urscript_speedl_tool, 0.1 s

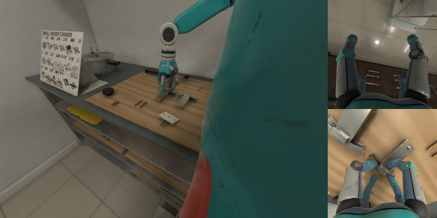R 18 243 481, 0 100 0, -86 0 50, 38, tips 0 -26 123, 26 0 123, 0 25 123, -26 0 123. L -344 141 -232, 0 100 0, 87 0 50, 126, tips 0 73 123, 73 0 123, 0 -73 123, -73 0 123. Base. Head -60 38. Camera 295, 0 62 79, 100 0 0

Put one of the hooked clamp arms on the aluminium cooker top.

speedl(in_tool([0.005, 0.006, 0.009, 0.04, -0.01, 0.03]), a=5) # right
rq_move(179) # right
set_thumb([0.000, 0.000, 0.000]) # right
set_index([0.000, 0.000, 0.000]) # right
set_middle([0.000, 0.000, 0.000]) # right
set_ring([0.000, 0.000, 0.000]) # right
speedl(in_tool([0.000, 0.000, 0.000, 0.00, 0.00, 0.00]), a=5) # left
rq_move(0) # left
set_thumb([0.000, 0.000, 0.000]) # left
set_index([0.000, 0.000, 0.000]) # left
set_middle([0.000, 0.000, 0.000]) # left
set_ring([0.000, 0.000, 0.000]) # left
set_base([0.000, 0.000, 0.00])
set_head([0.00, 0.00])
